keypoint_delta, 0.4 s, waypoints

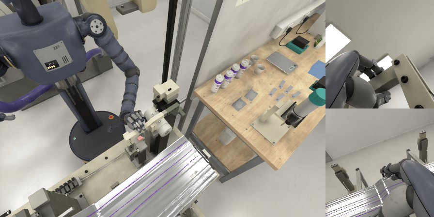R -390 457 186, 79 61 5, 9 -5 -99, 96, tips 15 -12 123, 21 106 124, 4 106 125, -13 107 122, -28 104 102. L -44 688 319, 61 -21 -76, 13 98 -17, 20, tips 17 -28 124, 25 -64 127, 5 -63 129, -11 -43 56, -23 -42 51. Camera 1271, 6 84 53, 100 -7 0

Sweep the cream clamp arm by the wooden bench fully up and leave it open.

R497498504500500499500499499 L459505549505557493495459504t498529499i499473498m501472494r500502505l501503505
